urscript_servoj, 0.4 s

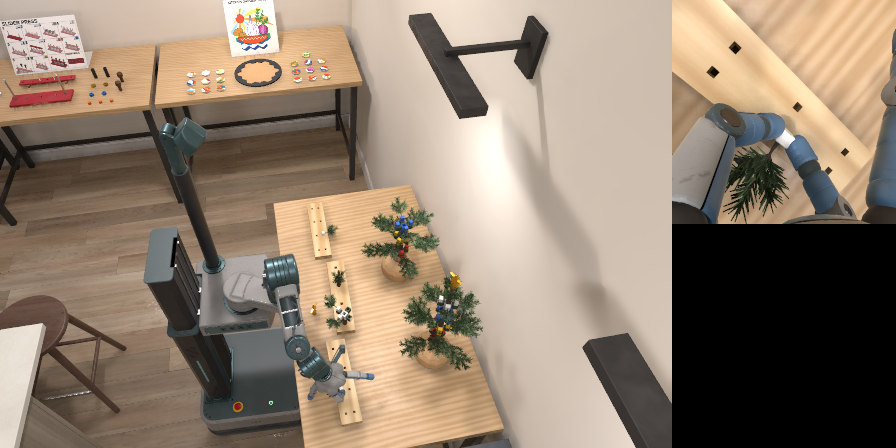R joints 22 61 19 118 -25 39 20, 379 -382 54, 34 3 -94, 7 -100 0, 8, tips 0 -12 157, 111 0 149, 0 15 157, -111 0 149. Torso joints 594. Base. Camera 303 -984 1665, 7 63 -77, 99 -12 -1
servoj([0.3784, 1.0560, 0.3315, 2.0658, -0.4444, 0.6735, 0.3572])
rq_move(242)
set_thumb([0.000, -0.012, 0.157])
set_index([0.111, 0.000, 0.149])
set_middle([0.000, 0.015, 0.157])
set_ring([-0.111, 0.000, 0.149])
set_torso([0.594])
set_base([0.000, 0.000, 0.0000])

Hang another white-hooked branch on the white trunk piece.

servoj([0.3295, 0.9710, 0.2428, 2.0063, -0.4162, 0.8242, 0.2378])
rq_move(255)
set_thumb([0.000, -0.001, 0.150])
set_index([0.107, 0.000, 0.151])
set_middle([0.000, -0.004, 0.146])
set_ring([-0.108, 0.000, 0.151])
set_base([0.000, 0.000, -0.0003])
